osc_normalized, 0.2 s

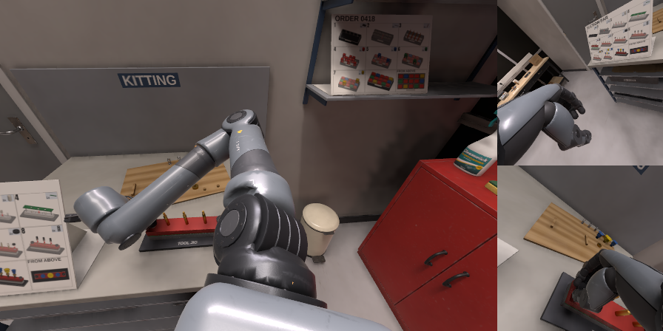R 464 -356 927, 1 1 -100, 21 -98 0, 10, tips 16 34 122, 24 54 122, 6 68 125, -13 41 58. L 453 301 1127, 0 0 -100, -96 29 0, 32, tips 17 -22 124, 26 -71 124, 6 -71 124, -13 -40 67. Base. Head -77 36. Camera 74 -84 1413, 17 -79 -59, -98 -22 0

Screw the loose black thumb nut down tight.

[-0.001, -0.005, 0.001, -0.006, 0.000, -0.045, 0.99, -0.006, -0.029, 0.023, 0.002, 0.015, 0.004, 0.000, 0.000, 0.002, -0.001, 0.006, -0.005, 0.003, -0.003, 0.000, 0.000, 0.000, 0.000, 0.33, 0.000, 0.000, 0.000, 0.000, 0.000, 0.000, 0.000, 0.000, 0.000, 0.000, 0.000, 0.000, 0.000, 0.000, 0.000, 0.000, 0.000]
